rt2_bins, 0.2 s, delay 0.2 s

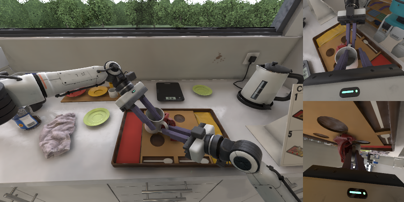R 459 -83 66, 65 65 -39, -71 71 0, 14. L 473 -37 97, -38 -62 -69, -84 55 -3, 42. Base. Head -3 39. Camera 156 -5 467, 78 -4 -63, -5 -100 0

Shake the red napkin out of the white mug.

0 128 128 128 128 128 128 255 128 128 129 126 129 128 171 128 128 128 128 128
